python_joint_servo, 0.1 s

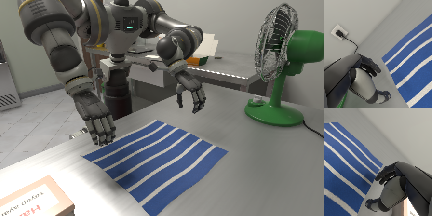R joints -23 135 -10 100 -15 -1 150, 598 -444 944, 1 0 -100, 100 -1 1, 44, tips 13 11 104, 18 68 105, 3 68 105, -10 68 102, -23 70 92. L joints 94 -5 -86 71 40 -81 77, 659 -166 945, 2 0 -100, -100 2 -2, 44, tips 13 -11 104, 18 -68 105, 3 -68 105, -10 -68 102, -23 -70 92. Torso joints 216. Camera 1020 -676 1227, -62 66 -42, 73 68 -1
right.servo_j([-0.402, 2.356, -0.181, 1.749, -0.266, -0.014, 2.618])
right.gripper.move(0.044)
right.move_thumb(0.013, 0.011, 0.104)
right.move_index(0.018, 0.068, 0.105)
right.move_middle(0.003, 0.068, 0.105)
right.move_ring(-0.010, 0.068, 0.102)
right.move_little(-0.023, 0.070, 0.092)
left.servo_j([1.632, -0.083, -1.506, 1.237, 0.701, -1.410, 1.348])
left.gripper.move(0.044)
left.move_thumb(0.013, -0.011, 0.104)
left.move_index(0.018, -0.068, 0.105)
left.move_middle(0.003, -0.068, 0.105)
left.move_ring(-0.010, -0.068, 0.102)
left.move_little(-0.023, -0.070, 0.092)
torso.move(0.216)

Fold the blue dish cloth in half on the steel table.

right.servo_j([-0.565, 2.379, -0.051, 1.590, -0.227, 0.015, 2.621])
right.move_thumb(0.012, 0.011, 0.105)
right.move_little(-0.024, 0.070, 0.092)
left.servo_j([1.614, -0.135, -1.517, 1.140, 0.681, -1.355, 1.326])
left.gripper.move(0.045)
left.move_thumb(0.012, -0.011, 0.104)
